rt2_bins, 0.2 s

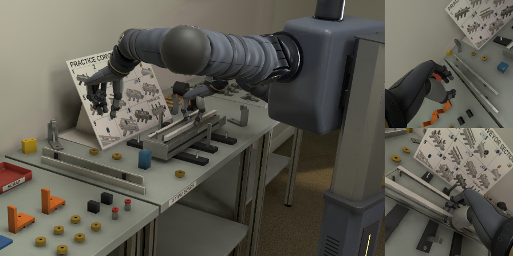R 493 17 87, 0 3 -100, 96 29 1, 8, tips 15 34 124, 24 56 126, 6 57 125, -10 42 56, -22 41 51. L 391 431 223, 0 0 -100, -100 -10 0, 24, tips 15 -27 124, 24 -66 125, 6 -66 126, -10 -40 66, -22 -39 60. Base. Camera -747 1254 684, 67 -67 -33, -69 -72 7

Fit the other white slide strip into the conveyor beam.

0 128 129 128 129 127 128 255 128 128 128 128 128 128 128 128 128 128 128 128 128 128 128 128 128 128 128 128 128 192 128 128 128 128 128 128 128 128 128 128 128 128 128 128 128 128 128 128
